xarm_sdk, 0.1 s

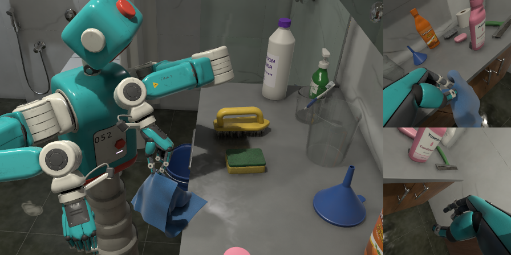R 361 -191 104, 3 8 -100, 94 -34 0, 15, tips 10 13 82, 9 48 83, 4 29 49, -7 26 43, -14 26 39. L 309 -18 141, 21 -39 -90, -77 -63 10, 0, tips 11 -27 81, 11 -36 82, 4 -30 41, -7 -29 37, -15 -28 33. Camera 789 -336 654, -62 53 -58, 65 76 1
right.set_servo_cartesian([360.6, -191.3, 103.8, -180.0, -5.1, 69.9])
right.set_gripper_position(204)
right.move_thumb(9.7, 13.5, 82.1)
right.move_index(9.4, 48.4, 82.8)
right.move_middle(4.2, 28.8, 48.8)
right.move_ring(-6.6, 26.4, 43.5)
right.move_little(-14.4, 26.1, 38.9)
left.set_servo_cartesian([309.1, -18.2, 140.8, 173.8, -25.7, -48.1])
left.set_gripper_position(0)
left.move_thumb(11.2, -26.9, 80.8)
left.move_index(10.8, -36.2, 81.9)
left.move_middle(4.5, -29.7, 41.4)
left.move_ring(-6.6, -28.6, 37.1)
left.move_little(-14.7, -27.7, 33.2)

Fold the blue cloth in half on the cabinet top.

right.set_servo_cartesian([360.7, -191.2, 103.7, -180.1, -5.1, 70.0])
right.set_gripper_position(202)
right.move_thumb(9.6, 13.3, 82.3)
right.move_index(9.3, 48.1, 82.8)
right.move_middle(4.1, 28.9, 48.2)
right.move_ring(-6.6, 26.4, 42.8)
right.move_little(-14.3, 26.1, 39.2)
left.move_thumb(11.6, -37.3, 76.6)
left.move_index(12.9, -25.0, 76.9)
left.move_ring(-6.7, -28.0, 36.7)
left.move_little(-14.5, -27.7, 33.1)
